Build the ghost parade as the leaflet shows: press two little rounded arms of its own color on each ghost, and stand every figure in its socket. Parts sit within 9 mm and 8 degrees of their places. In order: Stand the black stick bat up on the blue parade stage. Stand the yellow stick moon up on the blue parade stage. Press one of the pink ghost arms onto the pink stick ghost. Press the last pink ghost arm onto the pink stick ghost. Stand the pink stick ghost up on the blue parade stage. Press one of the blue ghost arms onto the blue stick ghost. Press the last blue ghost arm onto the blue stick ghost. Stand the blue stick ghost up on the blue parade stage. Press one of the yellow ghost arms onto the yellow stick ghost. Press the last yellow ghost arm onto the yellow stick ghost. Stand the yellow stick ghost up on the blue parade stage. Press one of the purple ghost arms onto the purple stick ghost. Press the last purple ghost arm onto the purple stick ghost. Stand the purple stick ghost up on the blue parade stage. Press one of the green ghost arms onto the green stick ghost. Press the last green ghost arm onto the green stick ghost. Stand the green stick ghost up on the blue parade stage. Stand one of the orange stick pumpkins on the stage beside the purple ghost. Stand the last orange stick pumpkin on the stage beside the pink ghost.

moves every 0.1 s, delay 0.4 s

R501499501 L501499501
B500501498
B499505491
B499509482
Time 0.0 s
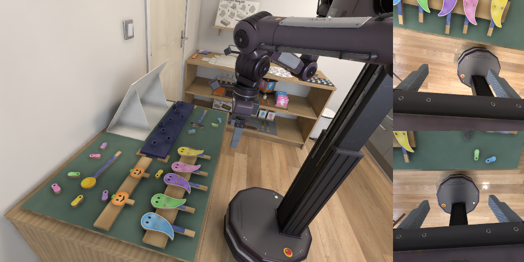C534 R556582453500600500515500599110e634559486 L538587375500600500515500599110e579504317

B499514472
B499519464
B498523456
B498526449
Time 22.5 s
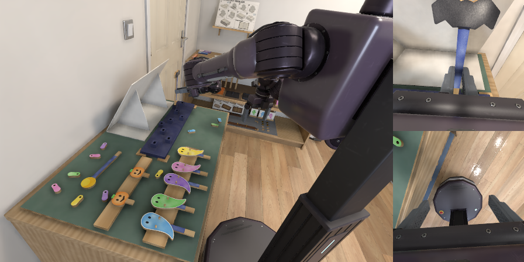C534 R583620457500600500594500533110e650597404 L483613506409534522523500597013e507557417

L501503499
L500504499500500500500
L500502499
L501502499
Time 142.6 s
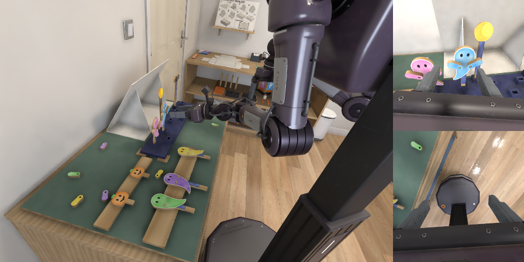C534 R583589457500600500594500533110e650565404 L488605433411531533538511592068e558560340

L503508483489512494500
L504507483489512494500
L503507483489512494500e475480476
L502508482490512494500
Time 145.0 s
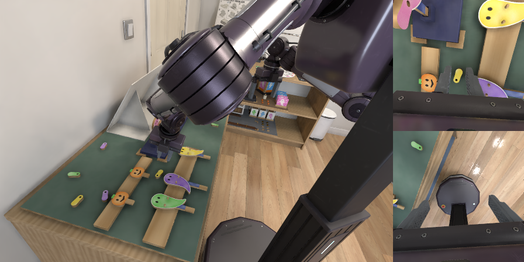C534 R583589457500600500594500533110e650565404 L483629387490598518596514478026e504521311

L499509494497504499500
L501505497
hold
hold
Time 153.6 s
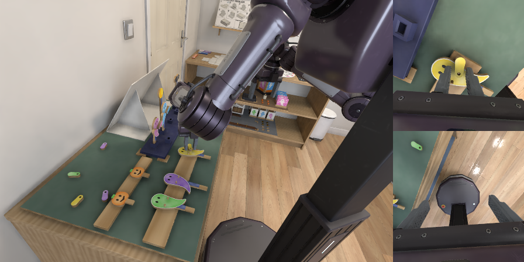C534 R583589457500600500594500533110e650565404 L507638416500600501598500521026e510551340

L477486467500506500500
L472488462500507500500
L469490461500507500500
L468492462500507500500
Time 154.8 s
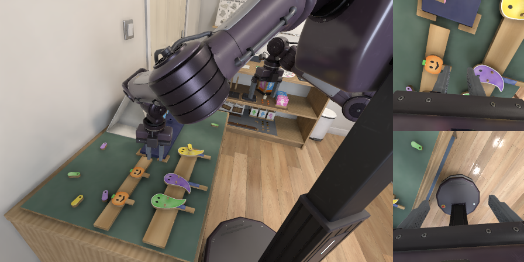C534 R583589457500600500594500533110e650564404 L474625380500600501600500496030e501526317

L460499472500506500500
L458498473500506500500
L458499473500506501500
L459500473500506501500
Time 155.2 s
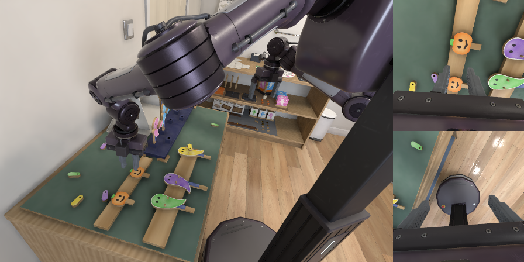C534 R583589457500600500594500533110e650564404 L456624366500600500599500485030e498520316

L463501476500506500500
L468501480500505501500
L478502486499503501500
L488503491499502501500
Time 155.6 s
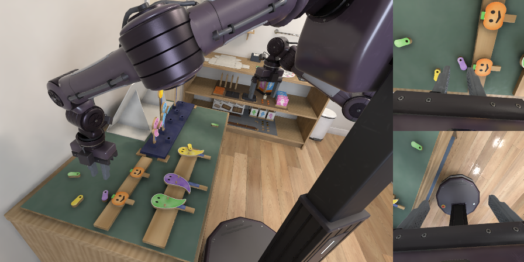C534 R583589457500600500594500533110e650564404 L436624355501600501597500476030e491516321

L496501496
hold
hold
hold
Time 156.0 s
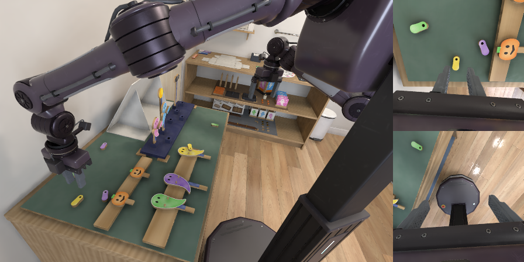C534 R583589457500600500594500533110e650564404 L423626348501600500595499469030e485517332

L502499500
hold
R501502500e498503502 L502501500e499504502
R502508499e498510501 L503507499e499510502
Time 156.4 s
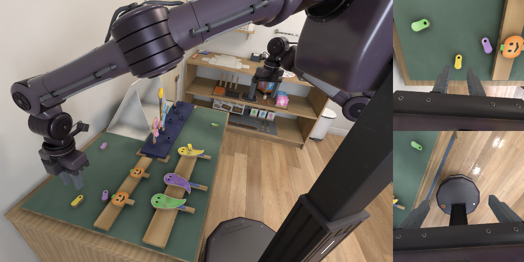C534 R583589457500600500594500533110e650564404 L422626348500600500595500469030e484518334

R502516499e499517501 L502515499e499517502
R501521499e499520501 L502520499e499523504
R501522500e499520501 L502521500e499524504
R501519500e499520501 L502518500e499521502
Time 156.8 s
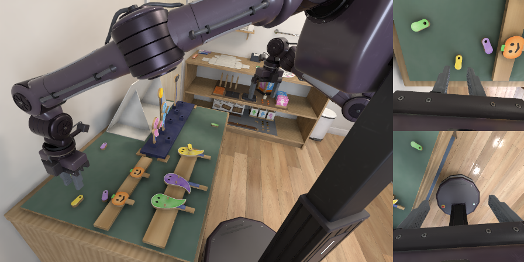C534 R583590458500600500594500533110e650565404 L422627348500600500595500469030e484518334

R502512499e498517502 L502511499e499514499
hold
hold
R501500500
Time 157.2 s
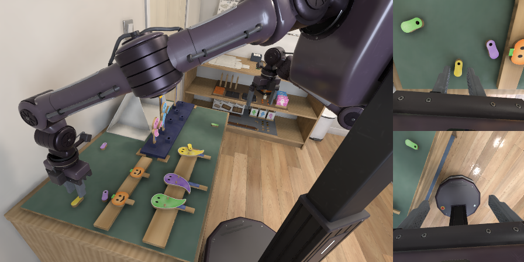C534 R583599457500600500594500533110e650573404 L422637348500600500595500469030e484527335

hold
hold
L502500500
L503502500
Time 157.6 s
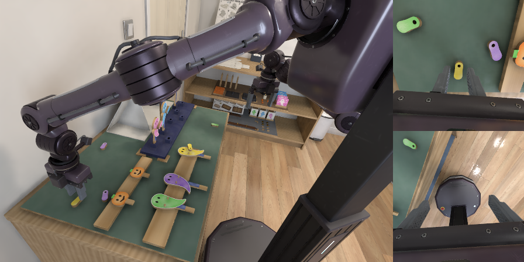C534 R583601457500600500594500533110e650577404 L422639348500600500595500469030e484530334

L503504500
L503507500
L503508501
L503507501
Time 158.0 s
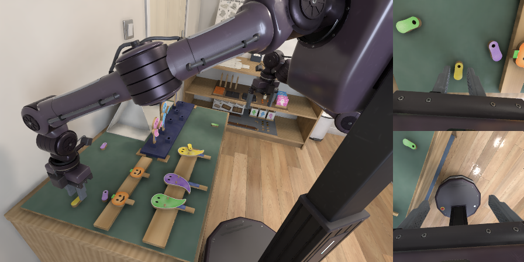C534 R583601458500600500594500533110e650577404 L422639348500600500595500469030e484530334

L503504500
L503502500
hold
L502499500
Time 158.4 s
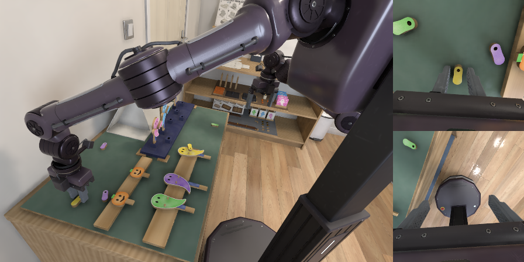C534 R583601457500600500594500533110e650577404 L422643348500600500595500469030e484533337

L502499500500500500469
hold
hold
hold
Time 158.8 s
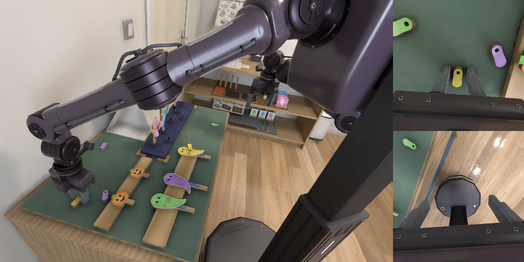C534 R583601457500600500594500533110e650577404 L423644348500600500595500469030e484534338

hold
hold
hold
hold
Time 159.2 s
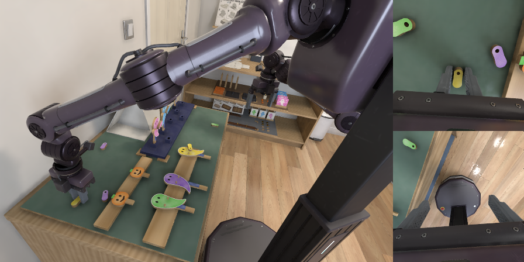C534 R583601458500600500594500533110e650577404 L422645349500600500595500469016e484534338

hold
hold
L503497499
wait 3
R501497499 L503496500
R501491499e499491501 L503490500e500493502
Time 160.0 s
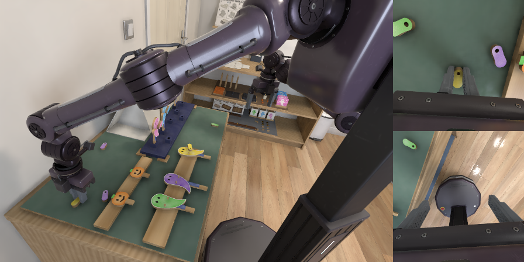C534 R583601458500600500594500533110e650577404 L423644348500600500595500469015e484534338

R502482499e499482501 L502481499e499484504
R502478500e499478501 L502476499e499479502
R502478500e498479502 L503476499e500479500
R501480499e499480501 L503479500e500482503
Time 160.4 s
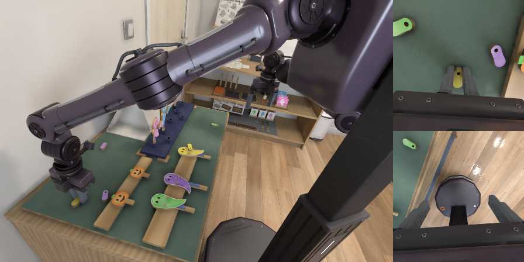C534 R583601457501600500594500533110e650577404 L423644349500600500595500469015e484534337

R501487499e499484501 L502485500e499488505
hold
hold
hold
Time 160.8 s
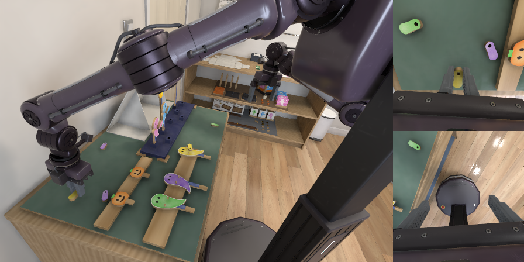C534 R583592457500600500594500533110e650569404 L423635348500600500595500469015e484525337

hold
hold
L507497501500501500500
L513495504
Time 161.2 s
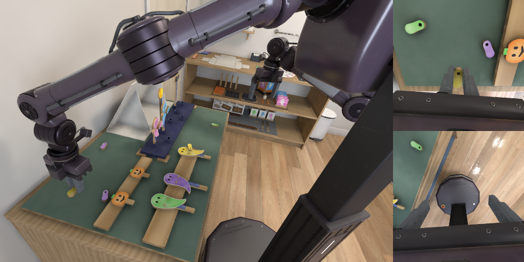C534 R583589457501600500594500533110e650565404 L423632349500600500595500469015e484522338

L523494509501502500500e510495477
L531494514501503500500e515496473
L538494518500504500500e516496473
L542494521500504500500
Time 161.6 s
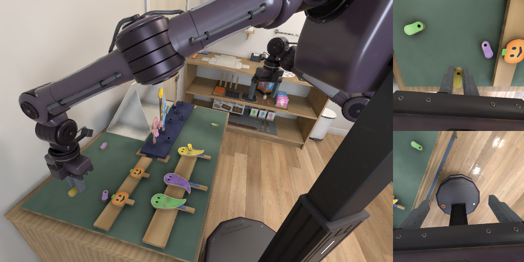C534 R583589457500600500594500533110e650565404 L424631349500600500595500468015e485521336

L544494523500504500500
L544495525500505500500
L543498526501505499500
L542499526501504499500
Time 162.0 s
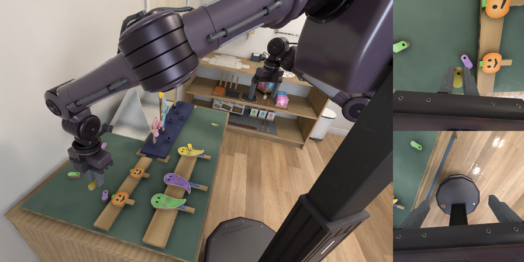C534 R583589457501600500594500533110e650565404 L438629355500600500593500463015e490519324

L541499526500504500500
L539499527500505500500
L538499529500505500500
L538500530500505500500
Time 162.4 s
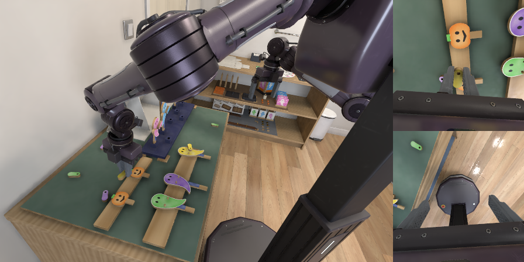C534 R583589457500600500594500533110e650565404 L457628366500600500590500457015e496518317

L538500531501505499500
L538501531501505499500
L536501532500505500500
L534501534500505500500
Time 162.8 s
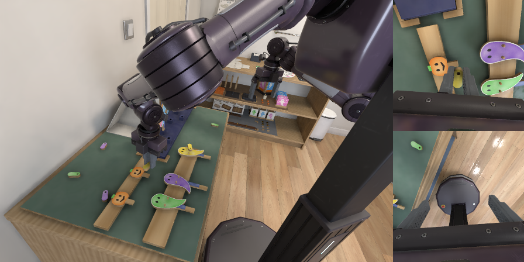C534 R583589457500600500594500533110e650565404 L475628378500600500587500451015e498521316

L533503536500506500500
L532505535500506500500
L528508531500504500500
L523511525501503500500
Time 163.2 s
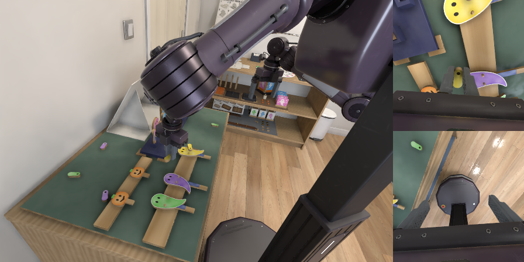C534 R583589457500600500594500533110e650565404 L491629391500600500583500444015e497527321

R501499499 L515512515501503500500
L507510506
L503505501500500500500
hold
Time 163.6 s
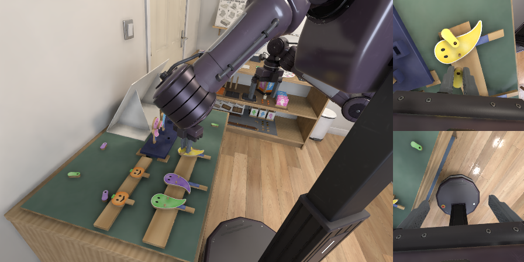C534 R583589458500600500594500533110e650565404 L504632406500600500579500438015e499539332

hold
hold
hold
hold
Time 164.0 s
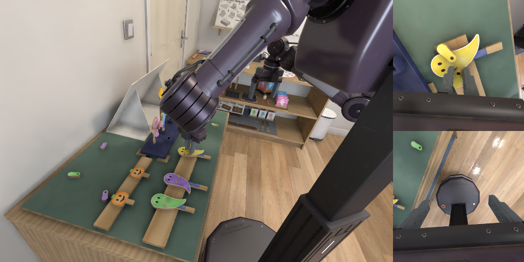C534 R583589457500600500594500533110e650565404 L507636408501600500578500437015e501543335

L500500499
hold
L500500500
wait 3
L501500499
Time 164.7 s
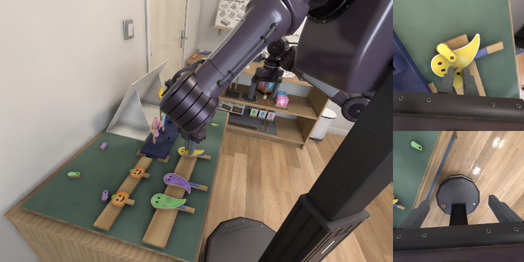C534 R583589457500600500594500533110e650565404 L507636408501600500578500437015e501543336

L500501499
L500502499
L501502500
L501501500
L500500500
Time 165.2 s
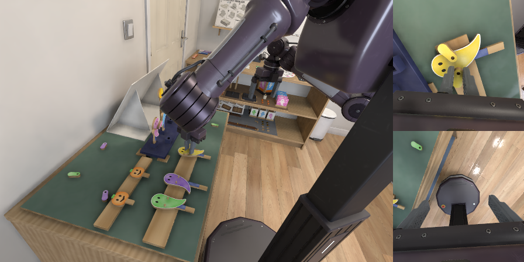C534 R583589457500600500594500533110e650565404 L507636408501600500578500437015e502543336

L500500500
L501501499
L501501499
L501501499
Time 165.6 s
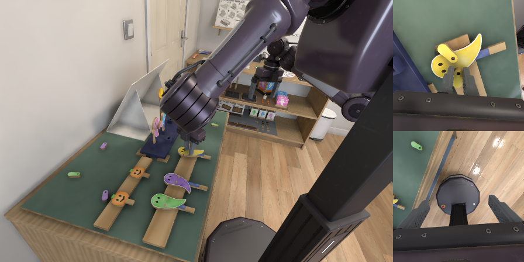C534 R583589457500600500594500533110e650565404 L506637408501600500578500437015e502543336

L501502499
L501502499
L500501500
L500501500
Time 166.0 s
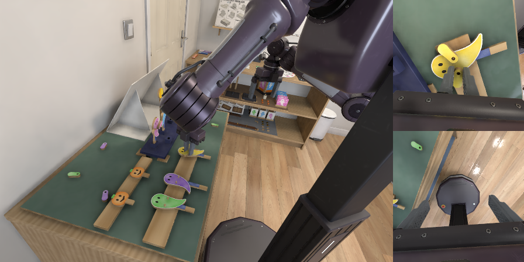C534 R583589457500600500594500533110e650565404 L506638408501600500578500437015e502543336

L501502499
L502501499
L502501499
L502502500
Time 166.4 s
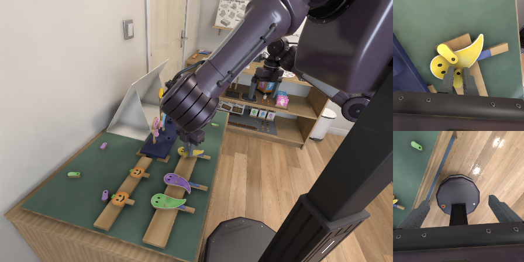C534 R583589457500600500594500533110e650565404 L506639408501600500578500437015e502543336

L502502500500500500500
L501499500
hold
hold
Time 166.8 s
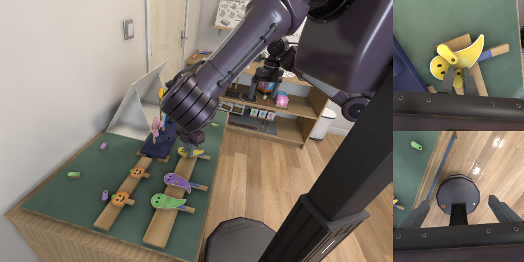C534 R583589457500600500594500533110e650565404 L506640408500600500578500437015e502543336

hold
hold
hold
L501500499500500500515
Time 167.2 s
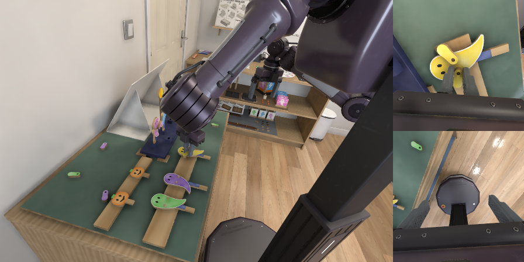C534 R583589458500600500594500533110e650565404 L506640408500600500578500437015e502543336

L501500499500500500511
hold
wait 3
L502499500
hold
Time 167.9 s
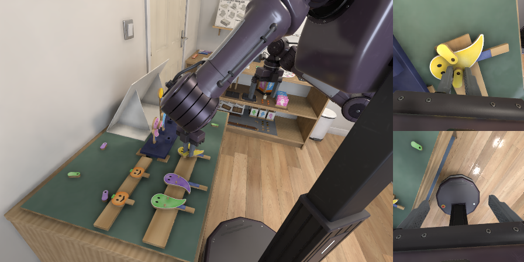C534 R583589457500600500594500533110e650565404 L506640408500600500577500437026e502543336

hold
L501498500
L500493500
L500488500500500500534
L501489499500499500500
L501493499499496500500
L500495500499492500500
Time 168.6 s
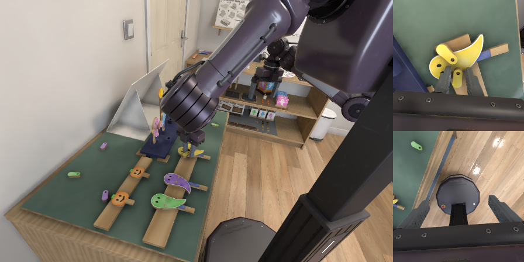C534 R583589457500600500594500533110e650565404 L506640408500600500578500437026e502543336

L500496500499488500500
L499497500498485500500
L498497501498484499500
L499497502498483499500
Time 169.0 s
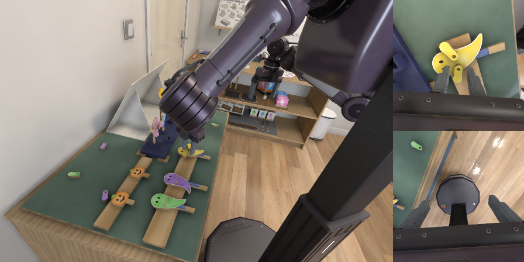C534 R583589457500600500594500533110e650565404 L506636408500600500579500439039e501543336

L498498501497483499500
L499498500498483499500
L499498500498483500500e501503506
L500499500498483500500e495500508
